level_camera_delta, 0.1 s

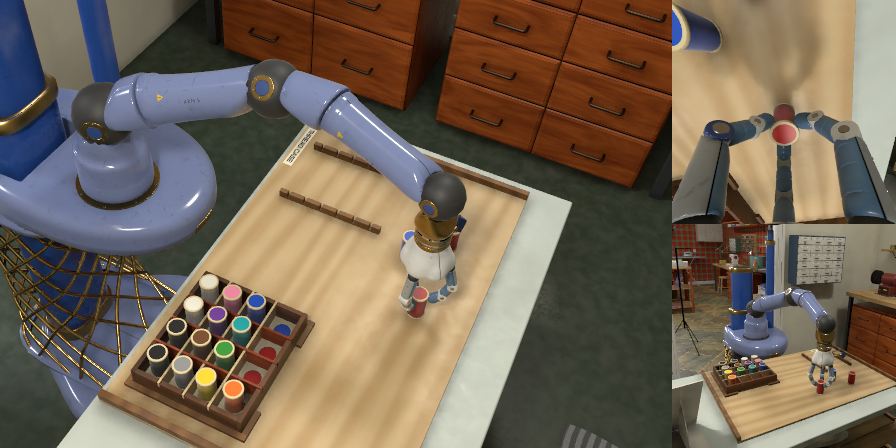R 213 1110 817, 0 100 0, 36 0 -93, 28, tips 0 -22 146, 19 11 146, -20 11 145. Base. Camera 1172, 4 75 66, 100 -6 0

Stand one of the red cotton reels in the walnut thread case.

R500500500500500500484t500519491i476486486m523486487 B500500500
